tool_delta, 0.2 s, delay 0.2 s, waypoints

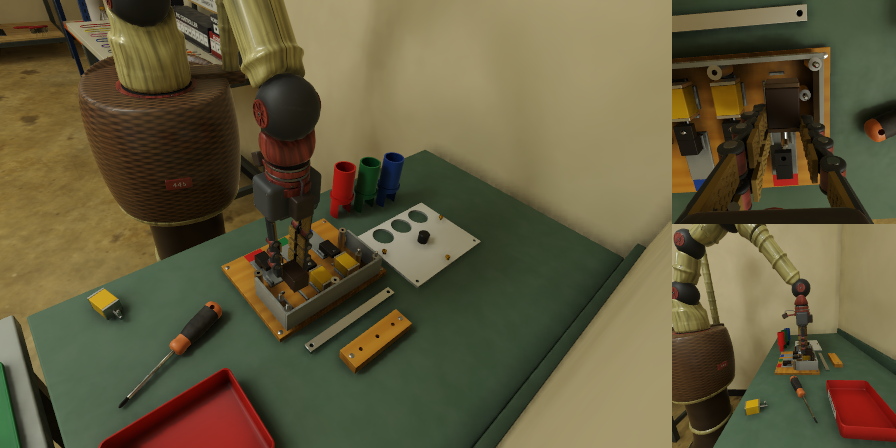R -44 474 453, 0 100 0, -78 0 -63, 29. Base. Camera 581, 6 64 76, 100 -9 0

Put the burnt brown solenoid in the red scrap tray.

R538564487500499535491 B501500500
